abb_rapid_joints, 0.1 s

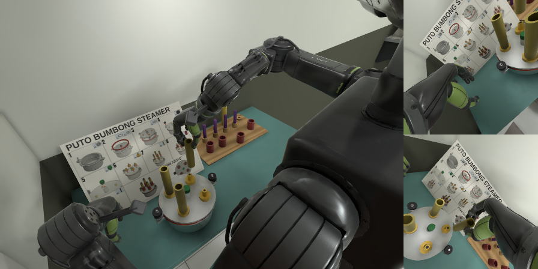R joints 97 8 -88 111 59 -89 87, 407 92 1067, 1 0 -100, 96 28 1, 19, tips 15 29 124, 23 63 125, 6 62 124, -10 43 56, -22 42 51. L joints 8 24 33 126 49 -111 -22, 369 369 972, 0 0 -100, -93 35 0, 41, tips 15 -19 124, 23 -75 125, 6 -75 125, -10 -40 66, -22 -39 60. Torso joints 462. Base. Camera 11 356 1470, 61 -49 -62, -66 -75 -6
T_ROB_R: MoveAbsJ [96.7,8.0,-88.0,111.2,59.4,-88.5,87.4], vmax, fine, tool0;
T_ROB_R: g_MoveTo 18.7;
T_ROB_R: Set_thumb [14.8,28.7,124.4];
T_ROB_R: Set_index [23.5,62.6,125.4];
T_ROB_R: Set_middle [5.9,62.2,123.9];
T_ROB_R: Set_ring [-10.3,42.9,56.2];
T_ROB_R: Set_little [-21.9,42.1,51.2];
T_ROB_L: MoveAbsJ [8.2,24.5,33.1,126.4,49.2,-111.1,-21.9], vmax, fine, tool0;
T_ROB_L: g_MoveTo 40.6;
T_ROB_L: Set_thumb [15.1,-19.3,124.0];
T_ROB_L: Set_index [23.4,-74.7,125.3];
T_ROB_L: Set_middle [6.5,-75.0,125.0];
T_ROB_L: Set_ring [-9.7,-40.0,66.5];
T_ROB_L: Set_little [-21.5,-39.4,60.0];
Set_torso [462.1];
Set_base [0.0,0.0,0.0];

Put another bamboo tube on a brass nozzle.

T_ROB_R: MoveAbsJ [97.3,6.4,-88.6,110.6,59.7,-86.9,86.6], vmax, fine, tool0;
T_ROB_R: g_MoveTo 3.7;
T_ROB_R: Set_thumb [16.5,40.0,121.1];
T_ROB_R: Set_index [22.1,54.2,122.7];
T_ROB_R: Set_middle [5.9,59.7,123.1];
T_ROB_R: Set_ring [-10.5,43.2,56.0];
T_ROB_R: Set_little [-21.2,41.2,50.8];
T_ROB_L: MoveAbsJ [8.7,24.7,33.0,126.6,49.4,-111.6,-21.4], vmax, fine, tool0;
T_ROB_L: g_MoveTo 40.8;
T_ROB_L: Set_thumb [15.2,-19.1,124.1];
T_ROB_L: Set_index [23.4,-73.9,124.8];
T_ROB_L: Set_middle [6.0,-75.0,125.1];
T_ROB_L: Set_ring [-9.7,-40.5,66.1];
T_ROB_L: Set_little [-21.4,-38.9,59.7];
Set_torso [459.2];
Set_base [0.1,-0.1,0.0];
